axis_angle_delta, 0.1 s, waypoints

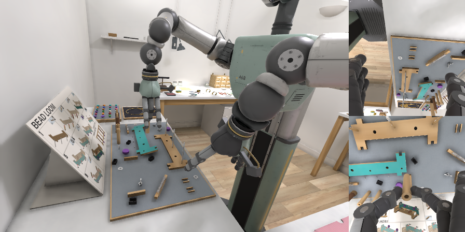R 525 -125 203, 1 0 -100, 12 99 0, 11, tips 0 -16 144, 23 87 141, 0 13 146, -23 87 141. L 429 175 169, -5 -41 -91, 99 -12 0, 126, tips 0 76 145, 23 -74 147, 0 -74 147, -23 -74 147. Camera 720 466 456, -43 -82 -37, -90 43 9

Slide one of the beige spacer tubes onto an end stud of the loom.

right position: -4.5 4.2 0.4; rotation: 0.66 0.73 0.14 1.2; gripper: 0.0; thumb: 0.0 0.7 -0.3; index: 0.0 0.1 -0.1; middle: 0.0 -1.0 -0.4; ring: 0.0 0.1 -0.1
left position: 0.0 0.0 0.0
